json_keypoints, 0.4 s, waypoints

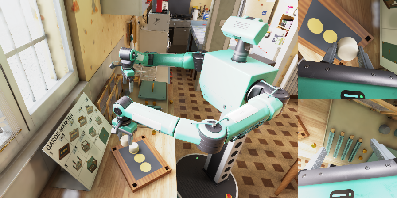R 561 -335 250, 0 0 -100, 0 -100 0, 110. L 702 5 152, -1 0 -100, 57 -82 -1, 49. Base. Camera 896 623 837, -38 -74 -56, -90 43 4
{"right": {"points": [561.6, -335.7, 370.0, 561.4, -270.5, 250.1, 561.4, -400.5, 249.9]}, "left": {"points": [703.0, 4.8, 272.3, 721.4, -23.2, 152.0, 681.9, 33.2, 152.6]}, "base": [0.0, 0.0, 0.000]}

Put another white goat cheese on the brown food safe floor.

{"right": {"points": [561.8, -334.4, 370.2, 561.6, -269.3, 250.2, 561.7, -399.3, 250.1]}, "left": {"points": [648.0, 40.8, 222.8, 670.5, 19.5, 102.5, 621.8, 61.4, 103.1]}, "base": [0.0, 0.0, -0.001]}
